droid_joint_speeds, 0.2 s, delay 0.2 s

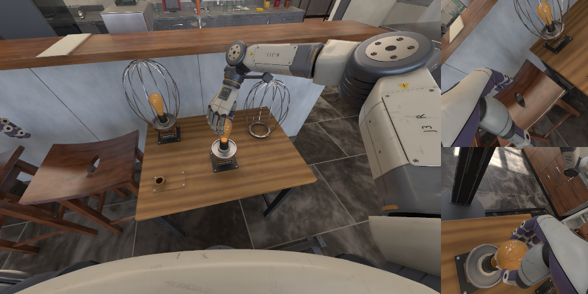R joints 105 15 -113 67 -32 86 77, 526 -29 231, -1 -1 -100, -82 57 0, 51, tips 13 12 124, 21 77 125, 4 79 126, -12 73 122, -28 75 110. L joints -16 65 66 122 83 -107 10, 338 494 336, 0 0 -100, -100 0 0, 96, tips 15 12 123, 21 -106 124, 4 -106 125, -13 -107 122, -28 -104 102. Torso joints 659. Base. Head -1 51. Camera 127 -2 605, 63 -1 -78, -2 -100 0

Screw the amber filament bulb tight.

[0.12, 0.20, -0.10, 0.35, 0.01, -0.57, 0.62, 0.63, 0.000, 0.000, 0.000, 0.000, 0.000, 0.000, 0.000, 0.000, 0.000, 0.000, 0.000, 0.000, 0.000, 0.000, 0.000, 0.00, 0.00, 0.00, 0.00, 0.00, 0.00, 0.00, 0.00, 0.000, 0.000, 0.000, 0.000, 0.000, 0.000, 0.000, 0.000, 0.000, 0.000, 0.000, 0.000, 0.000, 0.000, 0.000, 0.000, 0.000, 0.000, 0.00, 0.00, 0.00]
